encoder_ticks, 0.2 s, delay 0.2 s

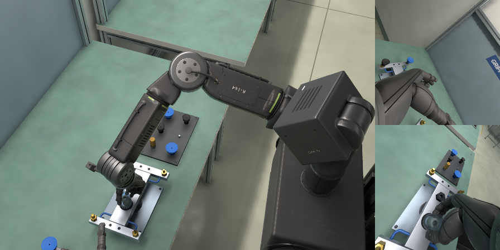R joints 107 8 -128 86 111 -71 173, 510 -36 922, 12 38 -92, -27 -88 -40, 34, tips 13 14 105, 20 60 106, 5 61 105, -9 35 47, -18 35 43. L joints 19 55 -15 142 27 -62 149, 501 180 1135, 63 -77 -6, -69 -60 41, 81, tips 13 10 103, 18 -89 104, 3 -89 105, -11 -90 102, -24 -88 86. Torso joints 739. Base. Camera 219 430 1942, 14 -59 -79, -97 -24 1
3266,2143,588,3026,3307,1245,4018,34,13,14,105,20,60,106,5,61,105,-9,35,47,-18,35,43,2269,2674,1878,3663,2356,1338,3745,81,13,10,103,18,-89,104,3,-89,105,-11,-90,102,-24,-88,86,739,0,0,2048

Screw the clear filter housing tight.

3266,2146,589,3029,3307,1249,4016,40,13,11,105,20,63,106,5,65,105,-9,34,47,-18,35,42,2269,2674,1879,3663,2357,1338,3745,81,13,10,103,18,-89,104,3,-89,105,-11,-90,102,-24,-88,86,739,0,0,2048
